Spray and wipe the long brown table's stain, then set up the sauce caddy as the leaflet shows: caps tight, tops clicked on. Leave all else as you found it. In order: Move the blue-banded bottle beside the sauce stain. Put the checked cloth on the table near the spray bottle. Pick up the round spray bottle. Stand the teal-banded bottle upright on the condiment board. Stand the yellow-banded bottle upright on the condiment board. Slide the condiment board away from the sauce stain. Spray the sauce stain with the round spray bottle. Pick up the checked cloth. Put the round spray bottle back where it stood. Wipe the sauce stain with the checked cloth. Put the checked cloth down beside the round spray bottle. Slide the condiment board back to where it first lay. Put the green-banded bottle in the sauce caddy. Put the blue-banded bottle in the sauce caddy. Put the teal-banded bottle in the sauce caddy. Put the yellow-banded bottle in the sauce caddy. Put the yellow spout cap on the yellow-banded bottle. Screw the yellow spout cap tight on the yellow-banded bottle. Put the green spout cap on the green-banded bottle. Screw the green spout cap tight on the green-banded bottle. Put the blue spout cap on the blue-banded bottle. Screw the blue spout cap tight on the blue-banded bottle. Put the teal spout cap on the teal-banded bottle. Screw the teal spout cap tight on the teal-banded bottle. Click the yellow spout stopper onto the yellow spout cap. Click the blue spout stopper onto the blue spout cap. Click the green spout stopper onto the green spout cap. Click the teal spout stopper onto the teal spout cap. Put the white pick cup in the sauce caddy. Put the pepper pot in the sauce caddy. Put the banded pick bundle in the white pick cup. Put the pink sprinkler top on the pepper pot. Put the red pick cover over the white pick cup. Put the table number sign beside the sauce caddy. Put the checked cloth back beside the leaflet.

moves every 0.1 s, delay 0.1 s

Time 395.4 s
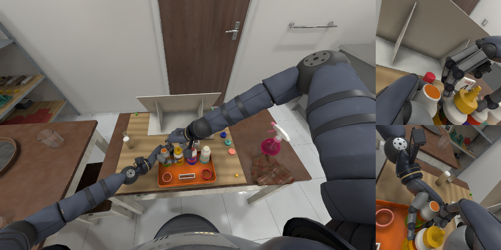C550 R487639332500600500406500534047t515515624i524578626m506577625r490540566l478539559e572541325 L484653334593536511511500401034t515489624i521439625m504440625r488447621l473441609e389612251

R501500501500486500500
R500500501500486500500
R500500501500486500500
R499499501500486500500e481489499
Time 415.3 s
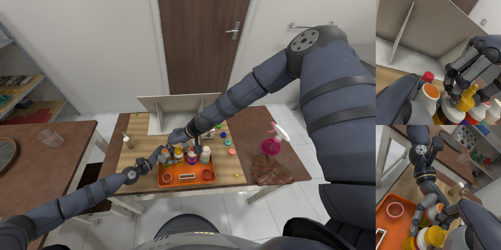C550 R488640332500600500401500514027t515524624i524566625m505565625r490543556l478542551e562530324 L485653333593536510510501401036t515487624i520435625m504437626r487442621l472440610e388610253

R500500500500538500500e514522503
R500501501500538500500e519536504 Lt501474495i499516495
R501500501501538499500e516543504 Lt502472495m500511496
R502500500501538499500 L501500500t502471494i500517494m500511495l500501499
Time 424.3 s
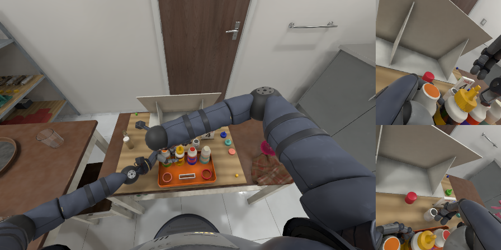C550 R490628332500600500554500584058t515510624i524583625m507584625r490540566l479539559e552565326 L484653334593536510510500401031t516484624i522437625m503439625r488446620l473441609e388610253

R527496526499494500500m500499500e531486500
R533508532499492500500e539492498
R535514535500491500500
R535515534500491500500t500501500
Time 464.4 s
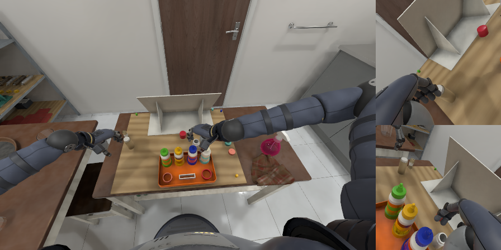C550 R510631334481598493440494580059t515510624i524584626m506584625r490541566l479539559e606550310 L415637334500600500470500405060t515491624i521416625m504415625r488415621l472413609e366578244

R525515502491511522500 L500500500
R525515502491511521500t500494500i500505500m500506500
R525516501491511521500
R525515501491511521500t500494500i500506500m500506500
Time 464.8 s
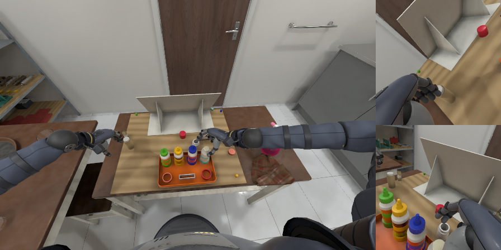C550 R519636335450585486457490590071t515504624i524590626m506590625r490540566l479539560e621562293 L415637334500600500470500405060t515491624i521416625m504415625r488415621l472413609e365578244

R524515501492510519500
R522514501492510518500t500496500i500504500m500504500
R522515500492510519500t500496500i500503500m500504500
R523516500491511520500t500496500i500504500m500504500
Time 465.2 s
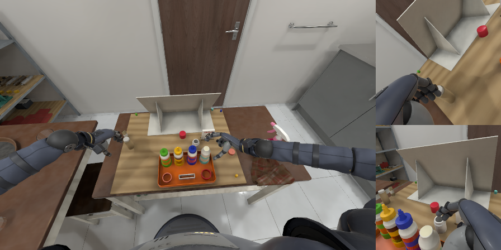C550 R528642335426566486474491596083t515498624i524596626m506596625r490540566l479539560e627575278 L415637334500600500470500405060t515491624i521416625m504415625r488415621l472413609e365578244

R524517500491512521500t500495500i500504500m500505500
R522516500492511520500
R514511500495507513500m500502500
hold
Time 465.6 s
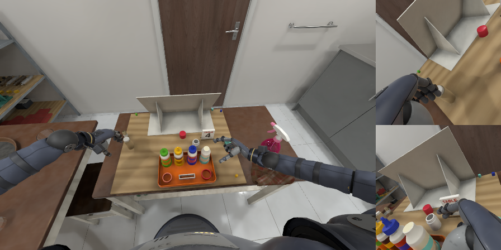C550 R538647335408539492491499600095t515492624i524602626m506601625r490540566l479539560e627585268 L415637334500600500470500405060t515491624i521416625m504415625r488415621l472413609e365578244

hold
hold
R500500500
hold
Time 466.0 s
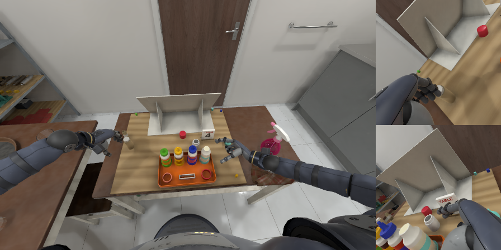C550 R539648336407535494493500600095t515492624i524601626m506602625r490540566l479539560e627586267 L415637334500600500470500405060t515491624i521416625m504415625r488415621l472413609e365578244

Ri500501500
Rt500499500i499502499r499500503l500500501
Rt500498499i498503499m499502500r499501525l501498514
Rt500497499i498505498m498504500r496526550l499510538
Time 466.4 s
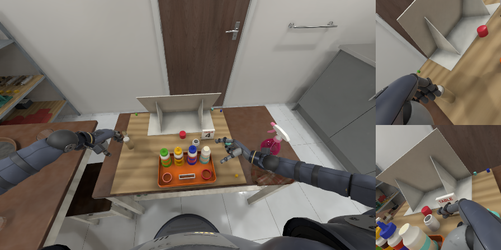C550 R539648336407535494493500600095t515491624i523601626m506602625r490540569l479538561e627586267 L415637334500600500470500405060t515491624i521416625m504415625r488415621l472413609e365578244

Ri498505498m498504500r497555550l494541546
Rr499556528l492562527
Rr501536505l495550505
Rt500499500r501519498l499527493
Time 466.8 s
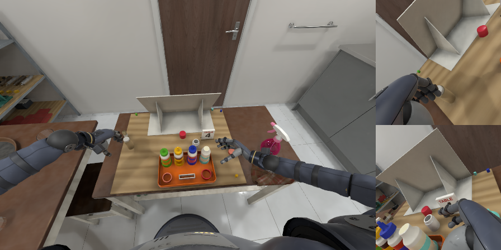C550 R539648336407535494493500600096t515489623i521602625m504606626r487593624l472587609e627586267 L415637334500600500470500405060t515491624i521416625m504415625r488415621l472413609e365578244

Rl500510495
Rl500505497
Rl500501500
Rr500501500 Li500499500
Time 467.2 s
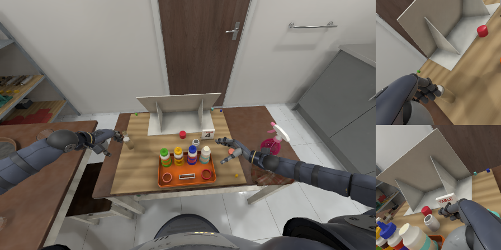C550 R539648336407535494493500600096t515488623i521602625m504606626r488606622l472604602e627586267 L415637334500600500470500405060t515491624i521416625m504415625r488415621l472413609e365578244

Rl500501500 Lt500505500i501493501m500497500r500507499l500501500
Lt500513501i502486501m501490501r500524490l502518500
Lt500517500i502485500m502483501r502541468l506541486
Lt500515498i502487498m502482500r502535453l506545461
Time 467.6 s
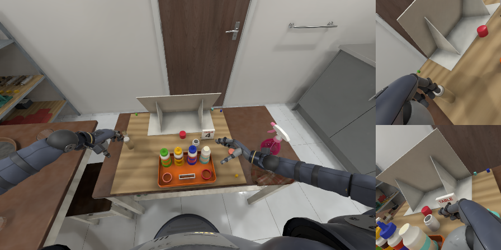C550 R539648336407535494493500600096t515488623i521602625m504606626r488607622l472604603e627586267 L415637334500600500470500405079t515500626i522404627m505409626r487433615l474426610e365578244

Lt500509498r502518462l503525455
Li501496499l500506469
Lm500499499l500499487
Lr500500495
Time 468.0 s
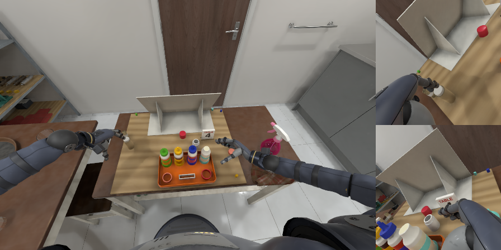C550 R539648336407535494493500600096t515488623i521602625m504606626r488607622l472604603e627586267 L415637334500600500470500405096t515512623i524395625m506394626r490460571l478461563e365578244

R496500499t500506502i500501500r500495500l500497501 L507494500500497500500t500499500i500501500m500502499r500500498
R488501499t500511503i500499500m500498500 L521484500500492500500m500502500r500500498
R476504498t500505501m500497500r500498500l500498501 L536482500500487500500t500494501r500500498l501499499
R464507498i500497500m500496500r500497500l499501500 L547488500500482500500t500491503i500501500m500503501r500500497l501499498
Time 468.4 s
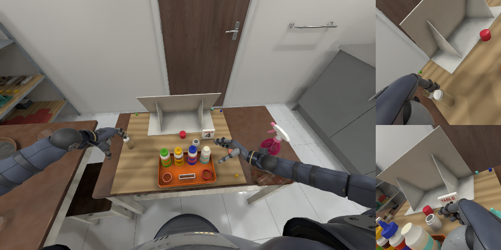C550 R535649336407535494493500600093t515495625i521601626m504605625r488602622l473598605e626587267 L421633334500600500478500403096t515511623i523400626m506396625r490460568l478462560e366580245

R457508497t500500499i500497500m500496500r500496500l499500500 L553494499500480500500t500495501i500499499m500504500r500500499l501500500
R455508497m500495500 L555495500500479501500i500499499m500505500
R457507497t500504500i500496500m500495500r500496500l500498501 L556495500500479501500t500498500m500505500l500500501
R462505498m500495500r500496500l500499500 L556496499500479500500t500497499i501497498m500505500
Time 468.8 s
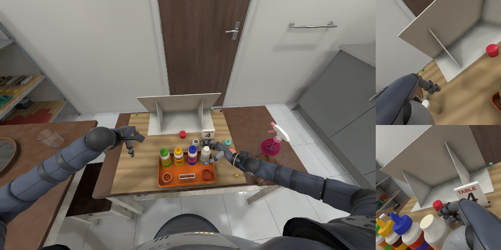C550 R517652334407535494493500600087t515496624i521598626m504599625r488599622l472598606e619599267 L443630334500600500507500400087t515504625i523404627m506400625r490460567l479461560e379597259

R473503498t500505500i500496500m500495500r500496500l500499501 L556496499500479500500t500496500i501503498m500505500
R487501499t500504500i501496500m500495500r500496500l500499501 L556496499500479501500t500496500m500505500e567524543
Rt500504500i501496500m500495500r500496500l500493503 L553495499500482501500t500495500i500493498m500505500e550498549
Rt500504500i500496500m500495500r500496500l501498501 L543496499499486500500i500488499m500505500e521459560
